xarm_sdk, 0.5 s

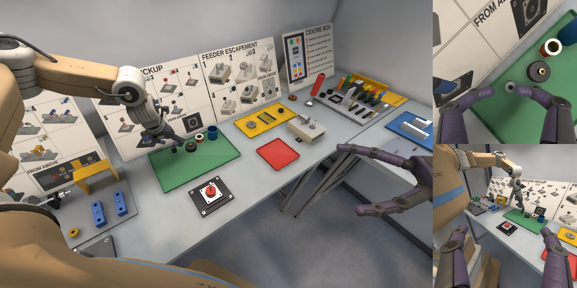R 369 -128 261, -16 95 -26, 99 15 -5, 126, tips 0 -74 146, 0 74 147. L 442 388 44, 33 9 -94, 25 -97 0, 33, tips 0 25 130, 0 -24 131. Base. Camera 92 33 548, 62 28 -74, 41 -91 0
right.set_servo_cartesian([368.5, -127.6, 261.2, -169.1, -74.7, 88.3])
right.set_gripper_position(850)
right.move_thumb(0.0, -74.4, 146.1)
right.move_index(0.0, 73.6, 146.7)
left.set_servo_cartesian([441.8, 388.0, 44.0, -179.9, -20.1, 14.2])
left.set_gripper_position(223)
left.move_thumb(0.0, 25.3, 130.4)
left.move_index(0.0, -24.4, 130.5)
base.move(0.0, 0.0, 0.0)

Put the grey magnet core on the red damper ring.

right.set_servo_cartesian([368.6, -127.6, 261.1, -169.3, -74.7, 88.4])
left.set_servo_cartesian([442.1, 386.0, 44.5, -179.9, -20.1, 14.2])
left.set_gripper_position(225)
left.move_thumb(0.0, 25.4, 130.5)
left.move_index(0.0, -24.7, 130.6)
base.move(-0.1, 0.2, 0.0)
